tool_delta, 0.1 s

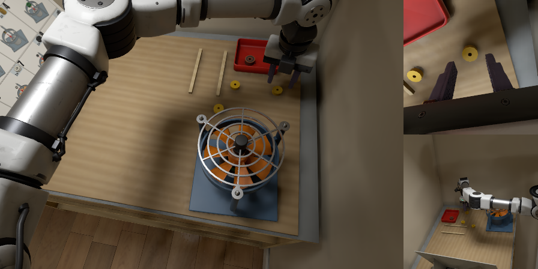R 176 540 419, 0 100 -1, 93 0 -37, 44. Base. Camera 605, -6 90 44, 100 6 0

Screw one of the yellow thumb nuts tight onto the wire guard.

R500500511500501495500 B500500500
